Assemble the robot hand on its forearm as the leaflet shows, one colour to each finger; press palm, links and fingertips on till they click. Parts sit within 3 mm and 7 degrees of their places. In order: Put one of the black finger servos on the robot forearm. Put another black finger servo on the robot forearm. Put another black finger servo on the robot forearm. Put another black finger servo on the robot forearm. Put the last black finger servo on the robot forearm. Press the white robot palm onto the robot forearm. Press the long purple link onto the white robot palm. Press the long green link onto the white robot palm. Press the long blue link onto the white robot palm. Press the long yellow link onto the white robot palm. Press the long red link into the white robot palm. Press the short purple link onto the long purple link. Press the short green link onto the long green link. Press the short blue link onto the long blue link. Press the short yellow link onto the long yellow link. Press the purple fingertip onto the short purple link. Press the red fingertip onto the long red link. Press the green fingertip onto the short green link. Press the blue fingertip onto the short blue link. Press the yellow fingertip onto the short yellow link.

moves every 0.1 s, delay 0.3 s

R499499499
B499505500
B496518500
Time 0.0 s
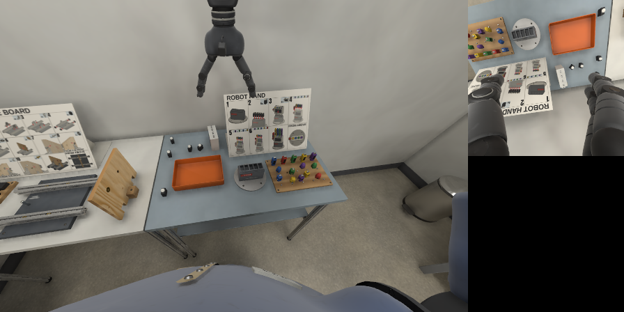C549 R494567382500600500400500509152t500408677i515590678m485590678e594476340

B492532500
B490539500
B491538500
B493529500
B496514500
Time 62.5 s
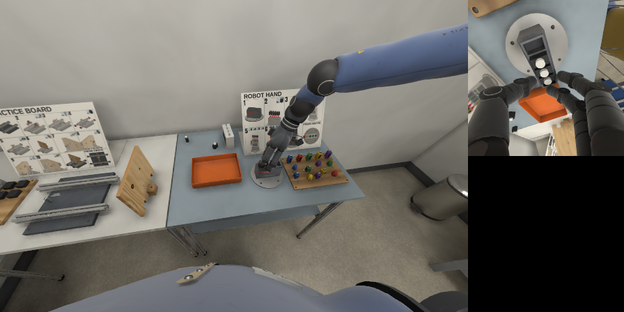C549 R533631356466593488480481404030t500471677i515530679m485516676e652506322

R495484501500500499500i500499500
R482479504501500497500m500501500
R469477509501499494500m500501500
R460481515501499493500e450474528
R455487520501500492500
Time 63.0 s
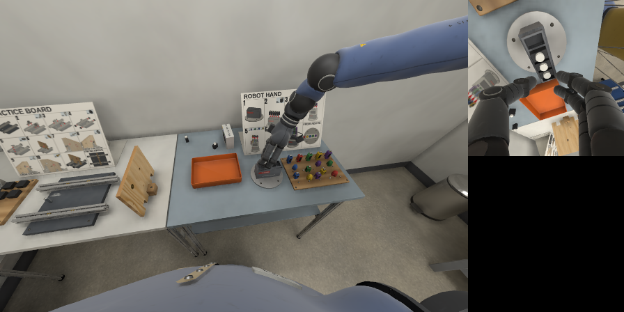C549 R529625357468594489480482404033t500471677i515528678m485526678e648501323

R454492523501499492500
R455496525502499493500e440489530
R457500528502500494500e440492527
R458503530502500494500e440496525
R460507532502499494500e440501523
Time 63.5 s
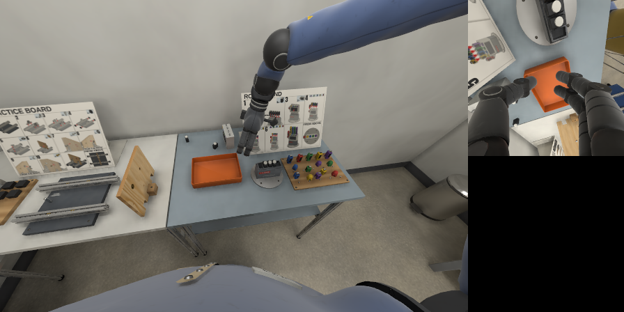C549 R509619367481598490479486403033t500471677i515527678m485527678e623491337

R462510534502499494500e439505521
R465514535502500493500e439508519
R469517535503500493500e439511517
R475522532503500493500e446514514
R481525527503499494500
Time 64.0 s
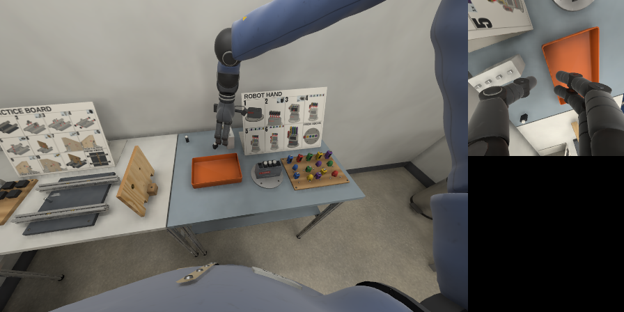C549 R488623385493599492479490403033t500471677i515527678m485527678e589489350

R489523517
R495517507502500498500
R500509502
hold
hold
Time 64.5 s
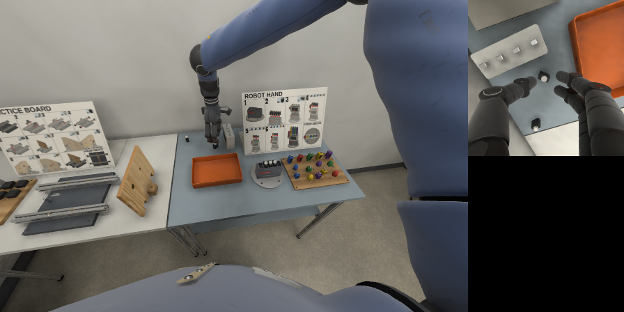C549 R478635399503600494479495402033t500471677i515527678m485527678e562496357

hold
R499505499
R498511499500500501500
R498515499
R499515499500501500500
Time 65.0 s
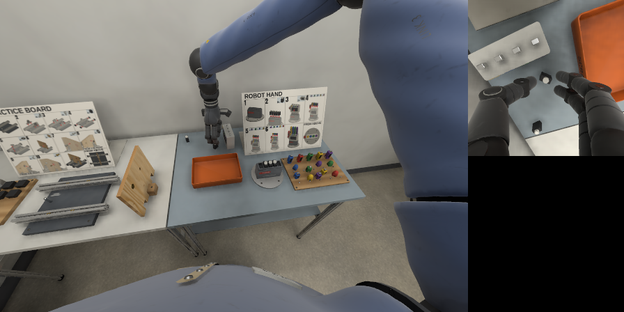C549 R478637400503600495478496402033t500471677i515527678m485527678e561498357

R499513498
R499510498500500500500
R499506499
R499503500e497503501
R499501499
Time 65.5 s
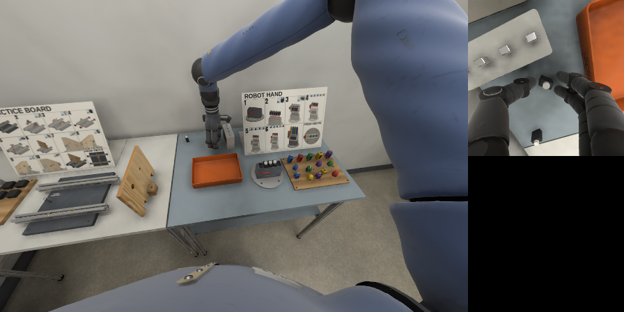C549 R478646400503600495478495403033t500471677i515527678m485527678e560504360

hold
hold
Rt500504500i500496500m500496500
Rt500505500i500495500m500495500
Rt500505500m500495500
Rt500505500i500495500m500495500
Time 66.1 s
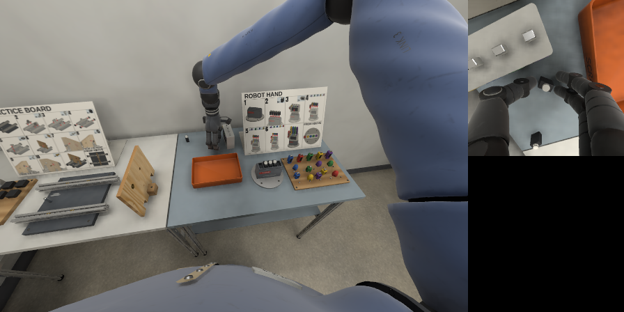C549 R478647400503600495478495403033t500471677i515527678m485527678e560504360

Rt500505500i500495500m500495500
Rt500499500i500495500m500500499
Ri500495500m500500499
Ri500495500
Ri500495500
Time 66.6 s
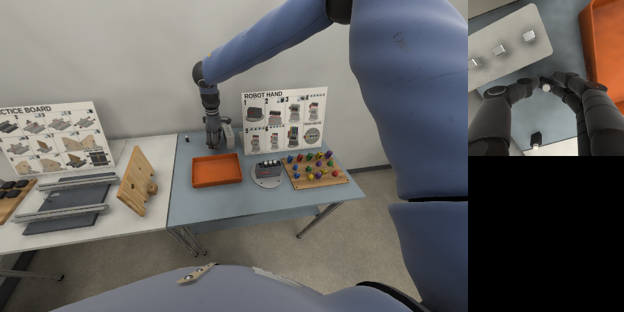C549 R478647400503600495478495403021t500477677i515520678m485522679e560504360

Rt500501500i500495500
Ri500495500
Ri500495500
Ri500495500
Rt500504499i500499499m500498500
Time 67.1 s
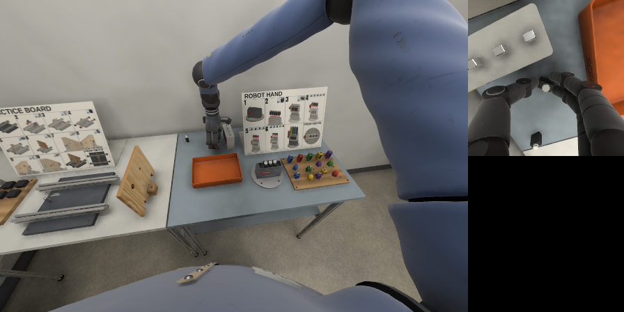C549 R478647400503600495478495403020t500476677i515513678m485523678e560504360

Rt500509497i500496497m500494498
Rt500513495i500493496m500490497
Rt500512495m500489496
Rt500511496i500495498m500487496
hold
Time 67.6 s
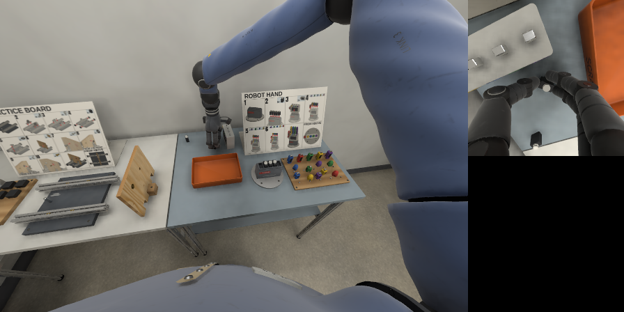C549 R478647400503600495478495403014t500479676i515507676m485523678e560504360

Rt500509497
Rm500486495
hold
hold
R499495500
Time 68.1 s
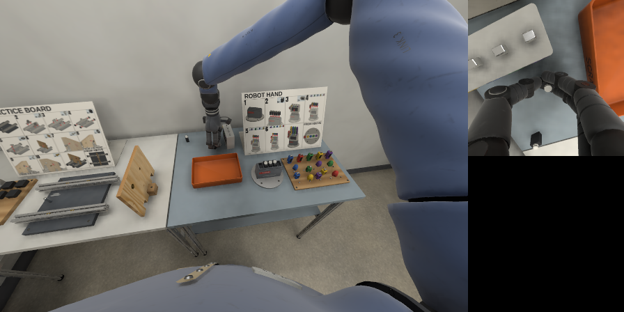C549 R478647400503600495478495403009t500481675i515501674m485523678e560504360

R499491500
R499486499
R499482498
R499480499
R500482500
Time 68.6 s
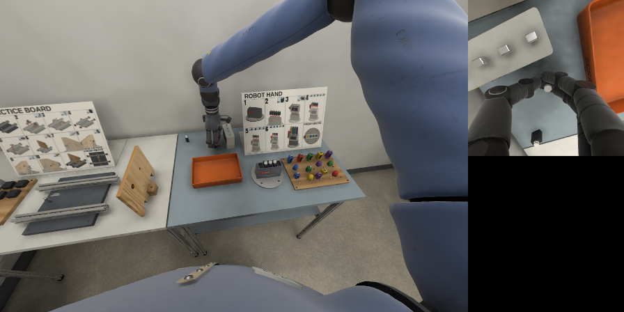C549 R478644400503600495478495403009t500481675i515501674m485523678e560503360

R500487499
R499492499
R499495499
hold
hold
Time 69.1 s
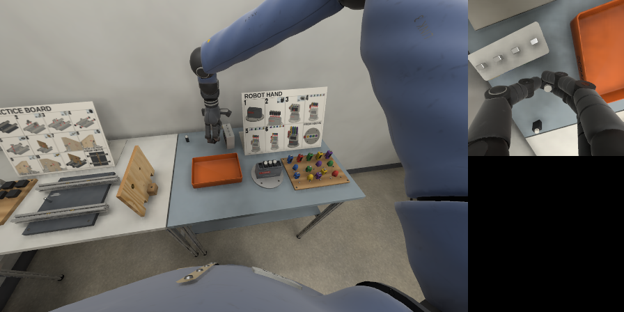C549 R478636400502600495478496403009t500481675i515501674m485523678e562498358

hold
R499491499
R500482499e500489495
R506473494500497500500e508481491
R515468487499493501500t500509497m500485495e518477488
R527470480499489501500
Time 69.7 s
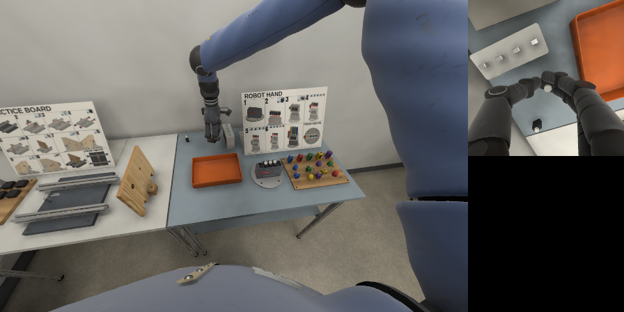C549 R478633399503600495478495403009t500481675i515501674m485523678e562494356

R535476475499486501500
R540482473498486501500
R542486473498487500500e537482482
R542489473498488500500e536483481
R542490472498488500500
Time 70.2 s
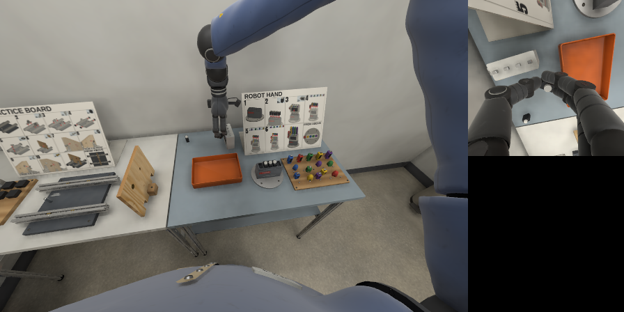C549 R489620392502600495494495400009t500480676i515501674m485523678e575483349

R544492473499488500500
R545494474499489500500
R545496475498489500500e535492479
R545498476498488499500e535494479
R545500476498487499500e545510485
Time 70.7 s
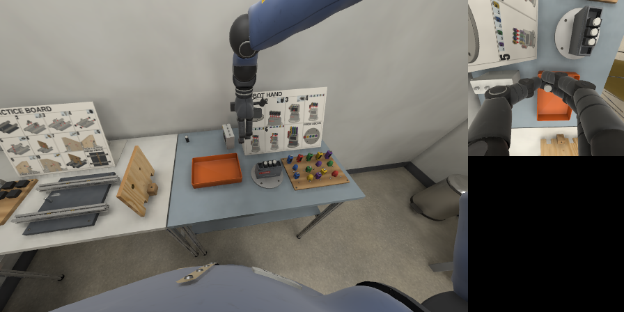C549 R515614376502600494520493402009t500481676i515501674m485523678e602473335

R544504477498486500500e546515486
R543511480498486500500e543521489
R536516483498487499500e538527495
R523520489498491499500e522524503
R510522495499496499500e508518508
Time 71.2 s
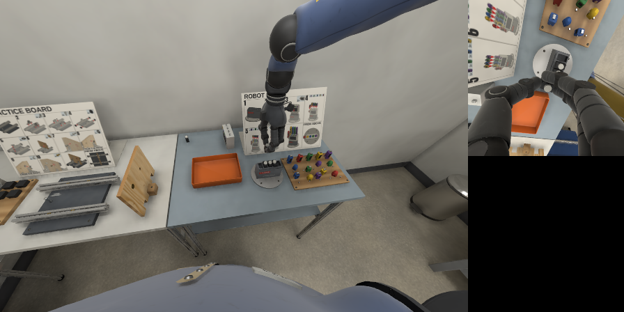C549 R538615364503600492541491409009t500481676i515501674m485523678e621475327

R502518497e504517509
R499510498e505517507
R499504499e505511504
Rt500508497i500499500m500484494e502505502
hold
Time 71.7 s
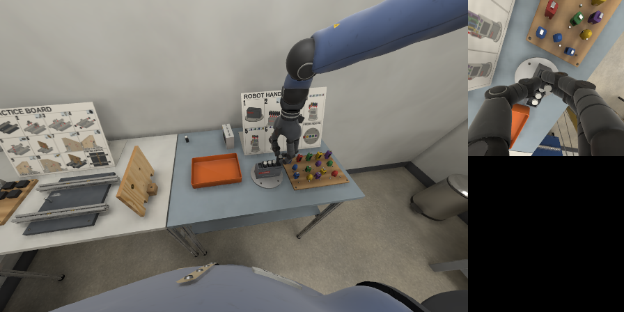C549 R550625359505599490553489416009t500481676i515501674m485523678e632486327

hold
R498499499499499499500
R498500500497499498500
R498500500497500498500
R499501500
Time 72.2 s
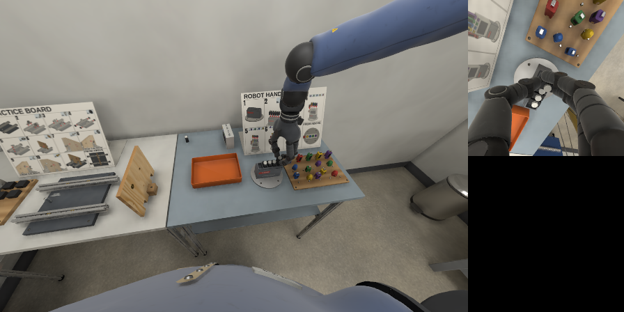C549 R550627359505599490553489416009t500480676i515500674m485523678e632488328

R500502499
R500502499
R499501499
R499501499
R499502499
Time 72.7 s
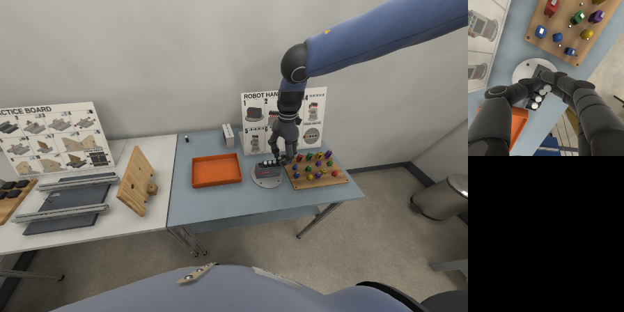C549 R550628359507599487553485417009t500480676i515500674m485523678e630488331

R499503499
R499504499
R499503499
R499503499
R499503499
